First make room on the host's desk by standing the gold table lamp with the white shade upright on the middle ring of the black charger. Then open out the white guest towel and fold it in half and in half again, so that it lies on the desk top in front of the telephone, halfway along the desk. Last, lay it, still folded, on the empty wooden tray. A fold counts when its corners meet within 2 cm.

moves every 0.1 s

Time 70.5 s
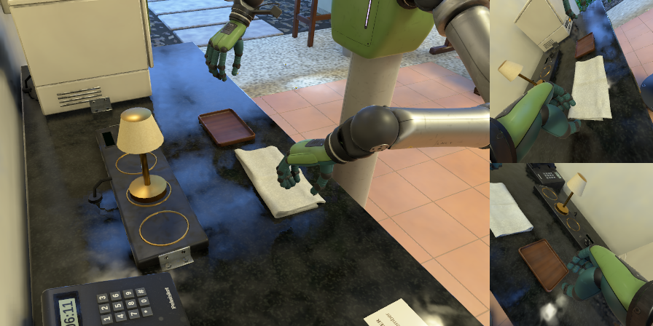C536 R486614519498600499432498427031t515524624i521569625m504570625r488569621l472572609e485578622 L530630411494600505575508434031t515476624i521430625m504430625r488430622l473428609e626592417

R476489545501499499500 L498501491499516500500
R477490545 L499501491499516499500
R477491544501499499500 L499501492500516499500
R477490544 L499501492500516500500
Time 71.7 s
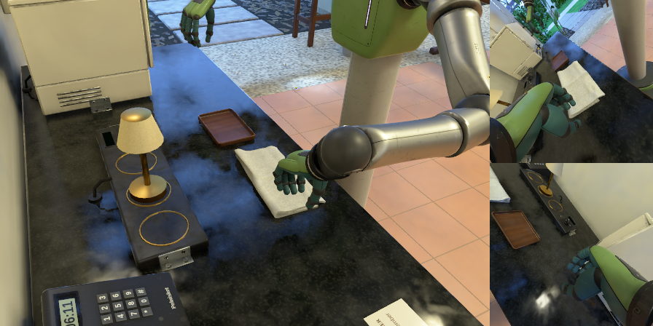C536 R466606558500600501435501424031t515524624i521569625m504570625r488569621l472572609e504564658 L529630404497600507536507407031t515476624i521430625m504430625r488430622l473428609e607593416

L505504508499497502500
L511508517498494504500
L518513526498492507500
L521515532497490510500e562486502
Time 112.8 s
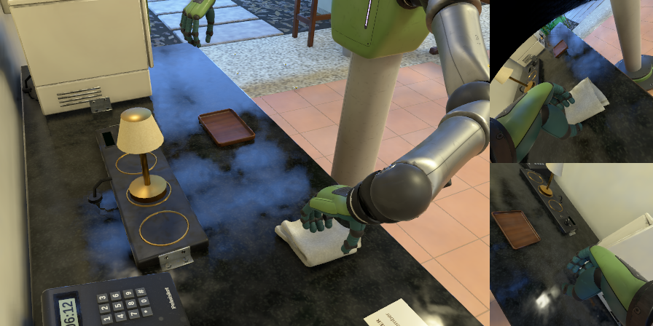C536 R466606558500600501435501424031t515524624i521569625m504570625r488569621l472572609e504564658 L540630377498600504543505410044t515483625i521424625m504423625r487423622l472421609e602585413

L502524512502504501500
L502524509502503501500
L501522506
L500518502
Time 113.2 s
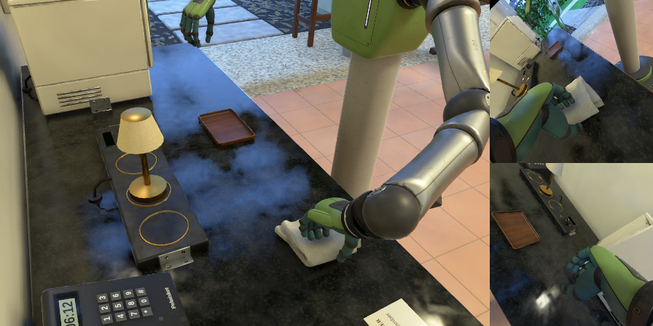C536 R466606557500600501435501424031t515524624i521569625m504570625r488569621l472572609e504564658 L540641381497600507539508408044t515483625i521424625m504423625r487423622l472421609e603590415

L500510500
L500504500
hold
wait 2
L500501500
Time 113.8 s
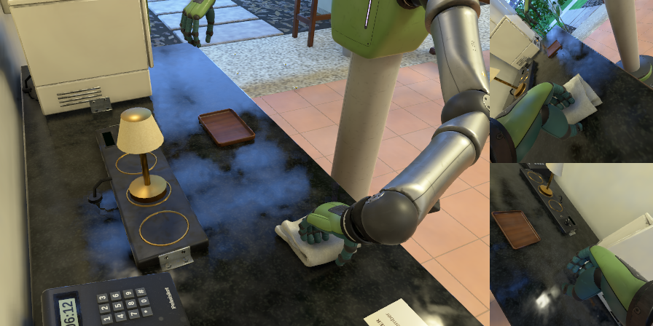C536 R466606558500600501435501424031t515524624i521569625m504570625r488569621l472572609e504564658 L540643381497600507539508408044t515483625i521424625m504424625r487423622l472421609e602590415

L500502500
L500503500
hold
Li500499501
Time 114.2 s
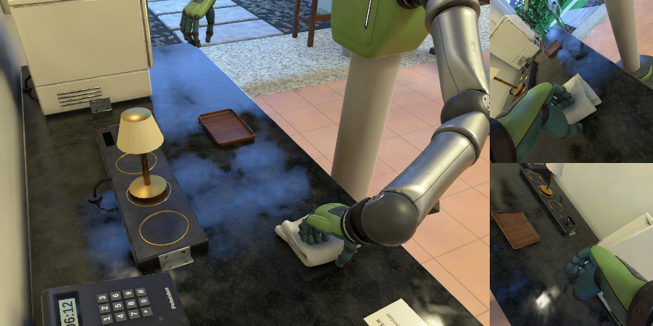C536 R466606558500600501435501424031t515524624i521569625m504570625r488569621l472572609e504564658 L540643381497600507539508408044t515483625i521424625m504424625r487424622l472421609e602591415

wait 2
L500502500m501500500
hold
L500503500
Lm500500501r501499499
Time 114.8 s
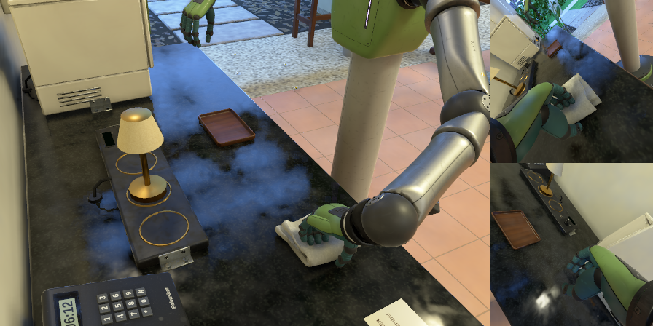C536 R466606558500600501435501424031t515524624i521569625m504570625r488569621l472572609e504564658 L540644381497600507539508408044t515483625i521424626m504424625r487423622l472421609e602591415

Li500499500
hold
Li500499499
hold
Lr499500501
Lt500494500i500504501m500506500r499504501l500506500
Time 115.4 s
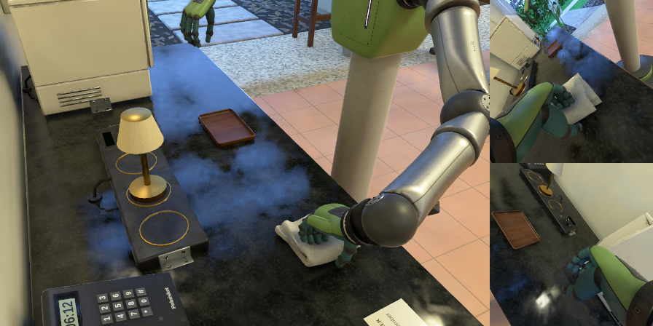C536 R466606558500600501435501424031t515524624i521569625m504570625r488569621l472572609e504564658 L540644381496600507539508408044t515483625i521424625m504424626r488423621l472421609e602591415

Li500504501
Lt500494500i500504501r500505500l500506500
Lt500495500i500506500m500506500r500505500l500506500
Lt500495500i500507500m500506500r500505500l500505500
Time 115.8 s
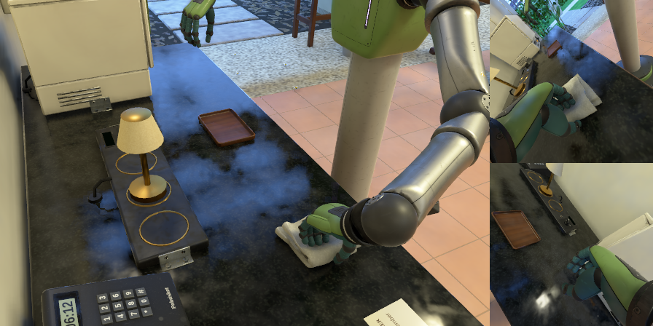C536 R466606558500600501435501424031t515524624i521569625m504570625r488569621l472572609e504564658 L540644381496600507539508408034t515476625i521428626m504428626r487428622l472429609e602591415

L500503500t500495499i500508499m500506499r500505500l500505500
Lt500494499i500508499m500506499r500505500l500505500
Lt500495500i500507500m500506500r500505500l500505500
L501503499i500506500r500505500l500505500
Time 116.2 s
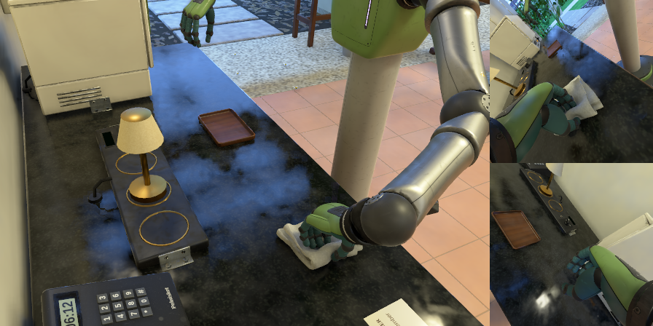C536 R466606558500600501435501424031t515524624i521569625m504570625r488569621l472572609e504564658 L540644382496600507539508408021t515471624i521435626m504435625r487434622l472435609e602591415

L501504499t500497500i500506500m500505500r500505500l500505500
L501504499t500495499i500508499m500506499r500506500l500505500
Lt500494499i500508499m500506499r500506500l500505500
L501503499i500503499m500505500r500506500l500505500
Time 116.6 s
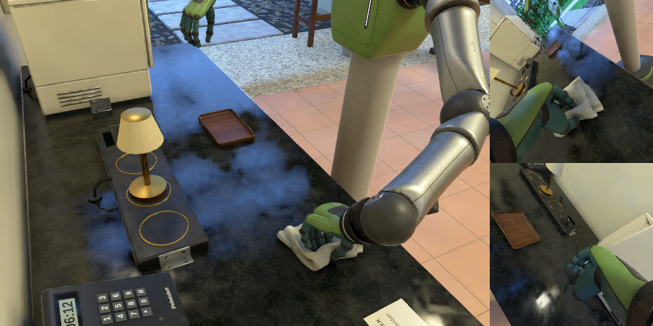C536 R466606558500600501435501424031t515524624i521569625m504570625r488569621l472572609e504564658 L540643382496600507539508408014t515469625i521440626m504439625r487440622l472441609e602591415

Lt500495500m500505500r500506500l500505500
Lt500499500m500506500r500506499l501505500
Lt500497499i500503499m500502499r500504499l501502500
Lt501484495i500510497m500505497r500503499
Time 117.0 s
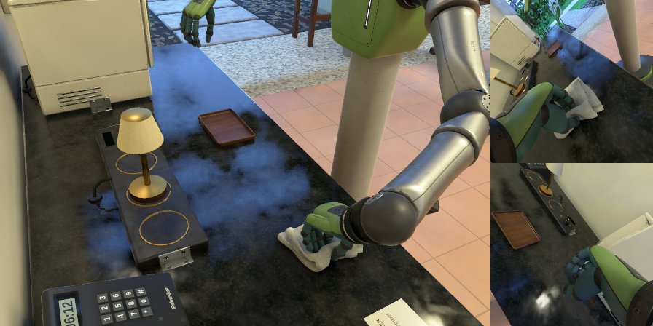C536 R466606558500600501435501424031t515524624i521569625m504570625r488569621l472572609e504564658 L540643382496600507539508408013t515469625i521440626m504441626r487445622l472447609e602591415

Lt503471489i499516495m500508496l500499500
Lt504465484i499520492m500510495
hold
Lm501510496r500502500
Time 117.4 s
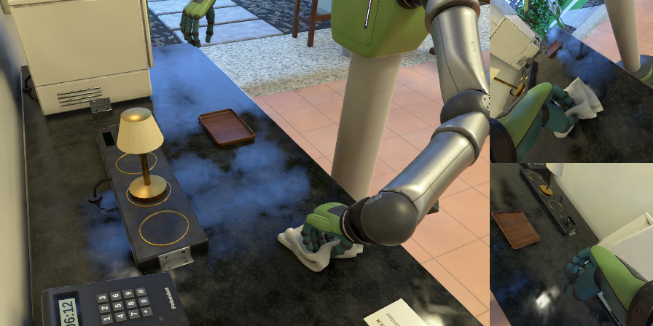C536 R466606558500600501435501424031t515524624i521569625m504570625r488569621l472572609e504564658 L540643382496600507539508408007t515463624i522442625m504442625r487446622l473446609e602591415

Ll500501500
Li498519492m501511496
Lr500502499
Lt503468484
Ll500501500
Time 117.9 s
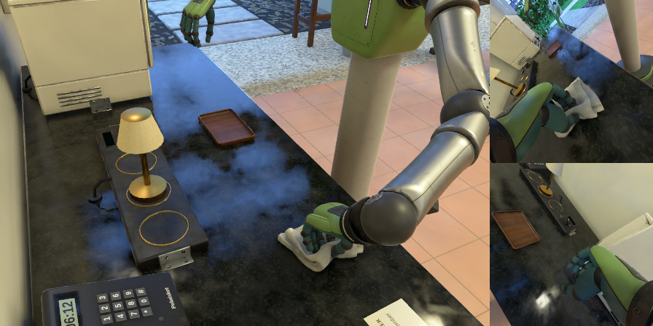C536 R466606558500600501435501424031t515524624i521569625m504570625r488569621l472572609e504564658 L540643382496600507539508408006t517463624i524443625m504442626r487448622l473447609e602591415

L501501500m500511495r501502500
L500491503
L499479506
L497469510499501500500
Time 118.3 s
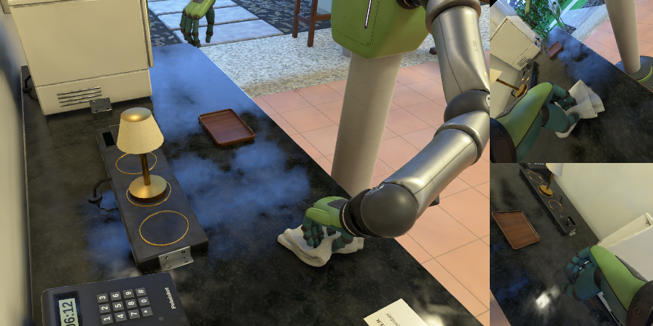C536 R466606557500600501435501424031t515524624i521569625m504570625r488569621l472572609e504564658 L540641382497600507539508408006t517463624i525443625m504443625r488449622l473448609e604590415

L494463515498501499500
L490460523495501497500
L487459530491502496500e510490495
L485462536490502496500e507485493
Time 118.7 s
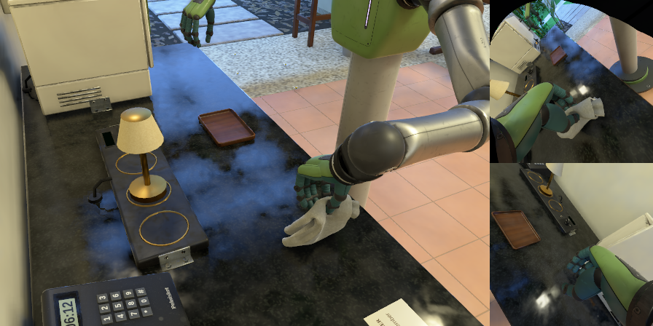C536 R466606558500600501435501424031t515524624i521569625m504570625r488569621l472572609e504564658 L535622392500600498537498407005t517463624i525443625m503443625r488449622l473448609e609587413

L483468540491502496500t502467484e499488495
L481479544494501497500e492497499
L479489548
L478496548499500499500
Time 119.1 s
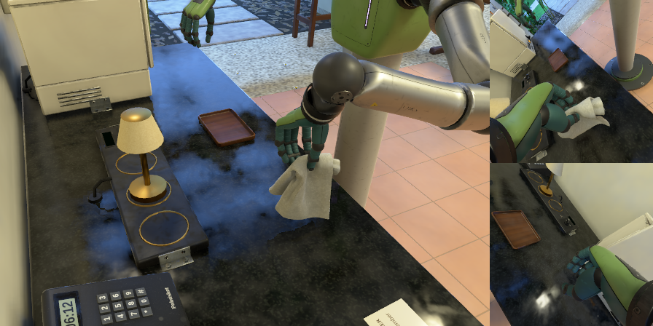C536 R466606558500600501435501424031t515524624i521569625m504570625r488569621l472572609e504564658 L527612410505599488536487407005t517464624i525444625m503443625r488449622l473448609e607585412

L477500550m501510496
L478501550
L479500550499500500500
L478500550i495519492m501510495r500501500
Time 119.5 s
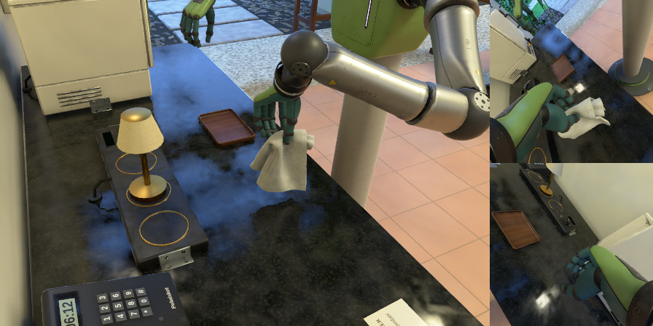C536 R466606557500600501435501424031t515524624i521569625m504570625r488569621l472572609e504564658 L518612432506599487536486408005t517464624i525444625m504444625r488449622l473448609e597590416

L477500549499500500500
L478501549l500501500
L478500550499500500500
L478500549m501510496
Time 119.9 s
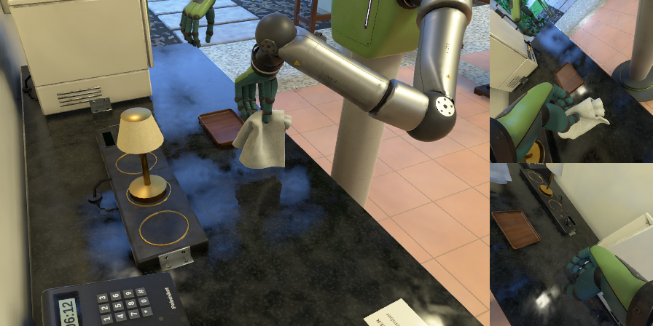C536 R466606557500600501435501424031t515524624i521569625m504570625r488569621l472572609e504564658 L508612454506599485536484408005t517464624i524444625m504444625r488450622l473448609e584594421

L477500549499500499500
L478501550
L478500549498500500500
L478500549t503466484m500510495
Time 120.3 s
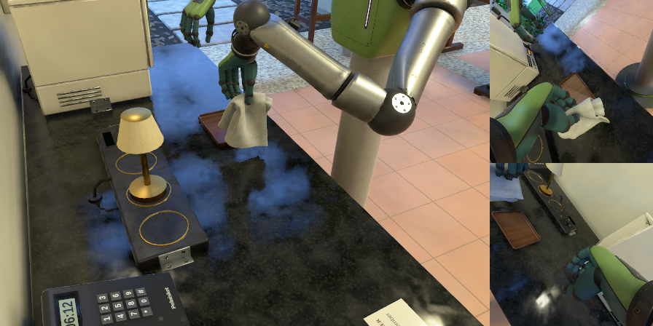C536 R466606557500600501435501424031t515524624i521569625m504570625r488569621l472572609e504564658 L498612475507598483536482408005t517464624i524444625m504444625r488450622l473449609e569596431

L477500550499500500500
L478501549499500500500r500501500
L478500548499500500500i496519492
L479500547499500500500t503465483
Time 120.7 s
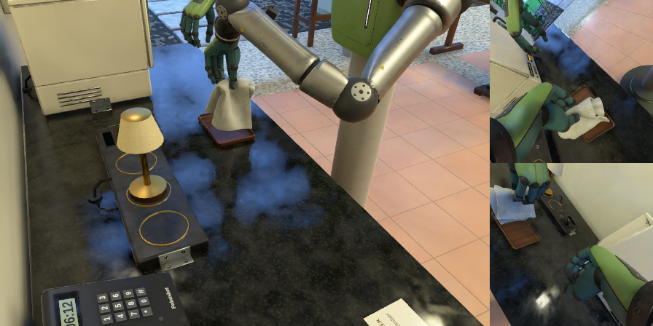C536 R466606557500600501435501424031t515524624i521569625m504570625r488569621l472572609e504564658 L489613495508598482535480409005t517464624i524444626m503444625r488450622l473449609e554596443

L482500542499500500500m501511495l500501500e474489523
L488500529r500501499e483485511
L493500516e490490505
L497500506
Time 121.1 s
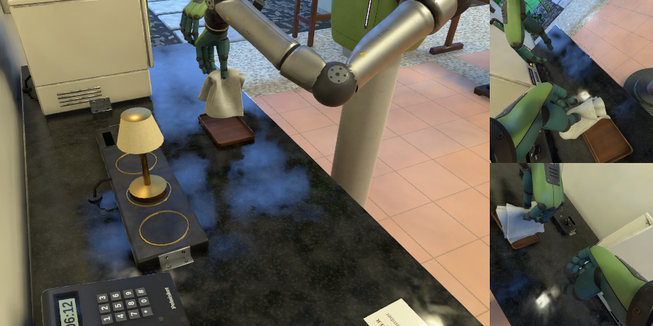C536 R466606558500600501435501424031t515524624i521569625m504570625r488569621l472572609e504564658 L482612510508598480536478409004t519464625i528445625m503445625r488451622l473449609e545591450

hold
hold
hold
L500500500
